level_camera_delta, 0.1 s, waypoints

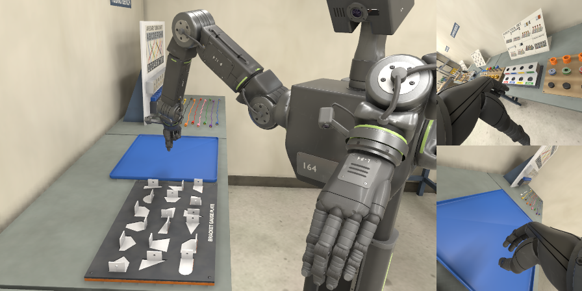R -171 451 1173, 0 100 0, -9 0 100, 20, tips 13 23 105, 20 56 106, 5 56 105, -8 34 55, -18 33 50. L 142 247 323, 0 100 0, 65 0 76, 81, tips 13 10 103, 18 -89 104, 3 -90 105, -11 -90 102, -24 -88 86. Base. Camera 571, 1 35 94, 100 -4 0

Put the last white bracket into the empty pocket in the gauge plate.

done
